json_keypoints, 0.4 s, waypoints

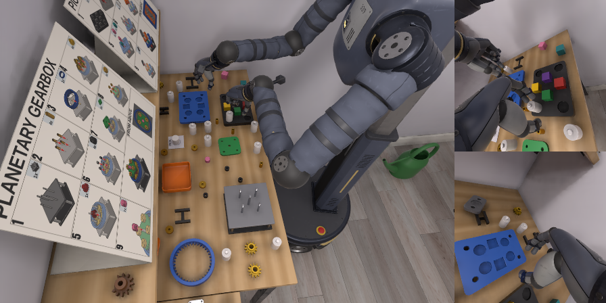R 549 -110 922, 0 0 -100, 77 -64 0, 40, tips 15 19 124, 24 74 126, 6 74 125, -10 40 66, -21 39 59. L 402 -18 899, 4 3 -100, -63 77 -1, 40, tips 15 -19 124, 23 -74 126, 6 -74 125, -10 -40 66, -22 -39 59. Base. Camera 399 740 1710, 3 -56 -83, -99 -10 3
{"right": {"points": [549.2, -110.4, 1042.4, 526.0, -90.7, 922.5, 572.2, -129.3, 922.3], "thumb": [15.1, 19.0, 124.4], "index": [23.9, 74.1, 125.7], "middle": [6.1, 74.3, 125.1], "ring": [-10.0, 40.5, 66.2], "little": [-21.1, 39.2, 59.3]}, "left": {"points": [396.8, -20.8, 1018.6, 382.8, 5.6, 898.6, 421.0, -41.0, 899.0], "thumb": [15.0, -19.0, 124.2], "index": [23.4, -74.3, 125.7], "middle": [6.2, -74.3, 125.0], "ring": [-9.8, -40.2, 65.7], "little": [-21.5, -39.4, 59.5]}, "base": [0.0, 0.0, 0.000]}

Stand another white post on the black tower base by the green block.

{"right": {"points": [548.8, -109.9, 1042.7, 525.6, -90.3, 922.7, 571.7, -128.9, 922.6], "thumb": [15.1, 19.1, 124.4], "index": [23.8, 73.9, 125.7], "middle": [6.0, 73.6, 125.0], "ring": [-10.0, 40.5, 66.3], "little": [-21.4, 39.6, 59.0]}, "left": {"points": [340.5, 2.8, 991.0, 325.8, 28.8, 871.0, 355.9, -23.0, 871.0], "thumb": [15.1, -19.0, 124.2], "index": [23.4, -74.2, 125.7], "ring": [-9.9, -40.2, 65.2], "little": [-21.4, -39.3, 59.0]}, "base": [0.1, 0.0, 0.001]}
